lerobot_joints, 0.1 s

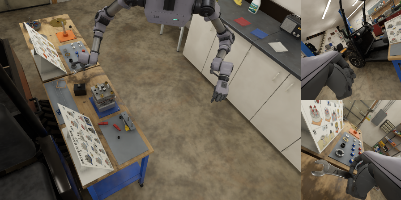R joints -30 41 88 25 -92 157, 106 -595 63, 0 -1 -100, -90 -43 0, 3, tips 14 32 110, 22 55 108, 5 45 63, -12 42 57, -28 40 52. L joints -24 41 123 23 -36 23, 435 359 270, 32 -14 -94, -94 9 -34, 0, tips 21 -44 80, 20 -47 125, 5 -44 74, -11 -40 66, -27 -37 60. Torso joints 671. Base. Camera 1279 -36 1256, -62 0 -78, -11 99 9
{"right_j1.pos": -29.8, "right_j2.pos": 40.5, "right_j3.pos": 87.6, "right_j4.pos": 25.2, "right_j5.pos": -92.2, "right_j6.pos": 157.2, "right_grip.pos": 3, "right_thumb_x.pos": 14.0, "right_thumb_y.pos": 31.8, "right_thumb_z.pos": 109.9, "right_index_x.pos": 21.6, "right_index_y.pos": 54.8, "right_index_z.pos": 108.3, "right_middle_x.pos": 5.0, "right_middle_y.pos": 44.7, "right_middle_z.pos": 63.4, "right_ring_x.pos": -11.7, "right_ring_y.pos": 42.4, "right_ring_z.pos": 56.8, "right_little_x.pos": -27.7, "right_little_y.pos": 40.1, "right_little_z.pos": 51.5, "left_j1.pos": -24.5, "left_j2.pos": 41.1, "left_j3.pos": 123.2, "left_j4.pos": 23.3, "left_j5.pos": -35.7, "left_j6.pos": 23.2, "left_grip.pos": 0, "left_thumb_x.pos": 21.1, "left_thumb_y.pos": -44.3, "left_thumb_z.pos": 80.3, "left_index_x.pos": 20.4, "left_index_y.pos": -47.4, "left_index_z.pos": 124.6, "left_middle_x.pos": 5.0, "left_middle_y.pos": -43.5, "left_middle_z.pos": 74.1, "left_ring_x.pos": -11.3, "left_ring_y.pos": -40.2, "left_ring_z.pos": 66.1, "left_little_x.pos": -26.9, "left_little_y.pos": -37.2, "left_little_z.pos": 59.9, "t1.pos": 670.9, "forward.pos": 0.0, "left.pos": 0.0, "turn_left.pos": 0.0}

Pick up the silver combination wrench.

{"right_j1.pos": -33.4, "right_j2.pos": 43.0, "right_j3.pos": 92.8, "right_j4.pos": 25.6, "right_j5.pos": -92.1, "right_j6.pos": 156.3, "right_grip.pos": 0, "right_thumb_x.pos": 18.1, "right_thumb_y.pos": 47.9, "right_thumb_z.pos": 100.5, "right_index_x.pos": 20.6, "right_index_y.pos": 45.2, "right_index_z.pos": 103.8, "right_middle_x.pos": 5.0, "right_middle_y.pos": 44.7, "right_middle_z.pos": 63.6, "right_ring_x.pos": -11.6, "right_ring_y.pos": 42.4, "right_ring_z.pos": 57.1, "right_little_x.pos": -27.5, "right_little_y.pos": 40.3, "right_little_z.pos": 51.0, "left_j1.pos": -24.5, "left_j2.pos": 41.1, "left_j3.pos": 123.2, "left_j4.pos": 23.2, "left_j5.pos": -35.7, "left_j6.pos": 23.3, "left_grip.pos": 0, "left_thumb_x.pos": 21.1, "left_thumb_y.pos": -44.8, "left_thumb_z.pos": 80.7, "left_index_x.pos": 20.5, "left_index_y.pos": -47.3, "left_index_z.pos": 125.0, "left_middle_x.pos": 5.0, "left_middle_y.pos": -43.5, "left_middle_z.pos": 74.0, "left_ring_x.pos": -11.3, "left_ring_y.pos": -40.2, "left_ring_z.pos": 66.0, "left_little_x.pos": -27.0, "left_little_y.pos": -37.2, "left_little_z.pos": 59.8, "t1.pos": 670.8, "forward.pos": 0.1, "left.pos": 0.2, "turn_left.pos": 0.0}
